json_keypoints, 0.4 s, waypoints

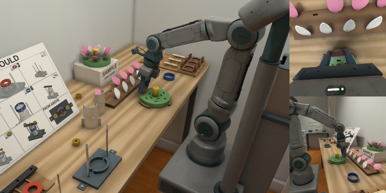R 394 -20 45, 20 3 -98, 8 -100 -1, 44. Camera -120 901 649, 41 -75 -52, -86 -51 6
{"arm": {"points": [370.9, -23.2, 162.7, 391.9, 12.3, 45.5, 396.8, -51.5, 44.6]}}

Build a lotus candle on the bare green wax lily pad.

{"arm": {"points": [371.1, -22.6, 162.3, 391.2, 19.9, 45.0, 397.3, -58.8, 44.1]}}
